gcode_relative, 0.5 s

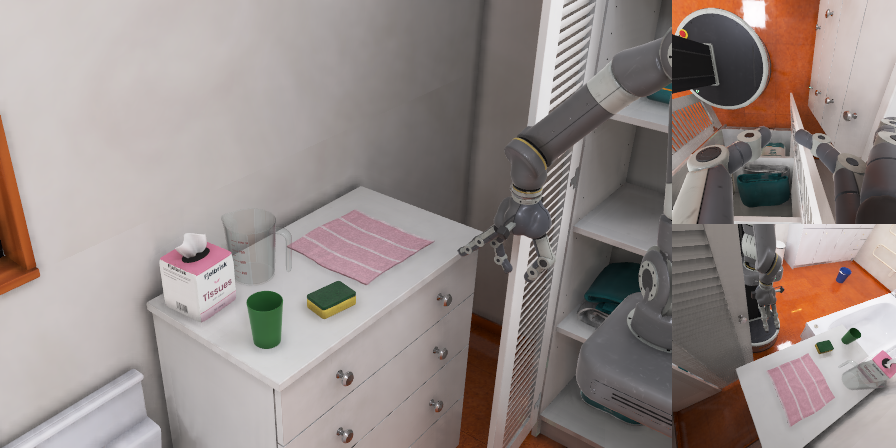R 406 -87 914, 0 -4 -100, 100 -2 0, 31, tips 0 -29 175, 30 122 159, 0 25 177, -30 122 159. Camera -212 1216 1816, 57 -65 -49, -76 -66 -1

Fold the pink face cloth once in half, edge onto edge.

G91 G1 X42.5 Y12.4 Z-3.1 A0.8 B-4.1 C-19.3 S35.6
M100 (index) 0.0 0.1 0.0
M100 (ring) 0.0 0.2 -0.2
